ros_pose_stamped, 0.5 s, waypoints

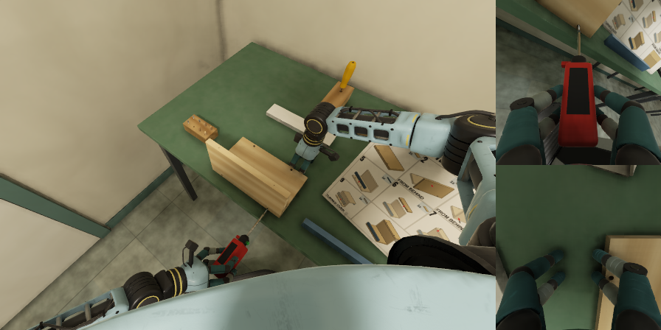R 468 -286 16, 0 0 -100, -64 77 0, 40, tips 19 -28 131, 19 28 131, -19 27 131, -19 -28 131. L 212 22 10, 20 -80 -56, -64 -54 55, 34, tips 18 25 130, 19 -25 130, -19 -25 131, -19 25 131. Base. Head -12 59. Camera 119 -15 667, 50 -11 -86, -21 -98 0
right_pose: {position: {x: 0.4679, y: -0.2861, z: 0.0164}, orientation: {x: 0.342, y: -0.940, z: -0.002, w: 0.000}}
right_gripper: {position: 0.0400}
right_thumb: {thumb_x: 0.0188, thumb_y: -0.0284, thumb_z: 0.1308}
right_index: {index_x: 0.0186, index_y: 0.0278, index_z: 0.1312}
right_middle: {middle_x: -0.0186, middle_y: 0.0274, middle_z: 0.1307}
right_ring: {ring_x: -0.0186, ring_y: -0.0283, ring_z: 0.1311}
left_pose: {position: {x: 0.2125, y: 0.0221, z: 0.0100}, orientation: {x: 0.843, y: -0.265, z: 0.242, w: 0.401}}
left_gripper: {position: 0.0343}
left_thumb: {thumb_x: 0.0180, thumb_y: 0.0252, thumb_z: 0.1305}
left_index: {index_x: 0.0186, index_y: -0.0254, index_z: 0.1304}
left_middle: {middle_x: -0.0186, middle_y: -0.0252, middle_z: 0.1306}
left_ring: {ring_x: -0.0186, ring_y: 0.0252, ring_z: 0.1306}
base: {forward: 0.0000, left: 0.0000, turn_left: 0.000}
head: {pan: -0.214, tilt: 1.028}

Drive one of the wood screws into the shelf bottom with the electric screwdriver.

right_pose: {position: {x: 0.4644, y: -0.2827, z: 0.0151}, orientation: {x: 0.342, y: -0.940, z: -0.001, w: 0.000}}
right_gripper: {position: 0.0436}
right_thumb: {thumb_x: 0.0188, thumb_y: -0.0283, thumb_z: 0.1308}
right_index: {index_x: 0.0186, index_y: 0.0318, index_z: 0.1311}
right_middle: {middle_x: -0.0186, middle_y: 0.0326, middle_z: 0.1318}
right_ring: {ring_x: -0.0186, ring_y: -0.0287, ring_z: 0.1306}
left_pose: {position: {x: 0.2185, y: 0.0164, z: 0.0108}, orientation: {x: 0.841, y: -0.267, z: 0.246, w: 0.401}}
left_gripper: {position: 0.0197}
left_thumb: {thumb_x: 0.0184, thumb_y: -0.0090, thumb_z: 0.1153}
left_index: {index_x: 0.0196, index_y: 0.0258, index_z: 0.0919}
left_middle: {middle_x: -0.0176, middle_y: 0.0255, middle_z: 0.0917}
left_ring: {ring_x: -0.0176, ring_y: -0.0250, ring_z: 0.0956}
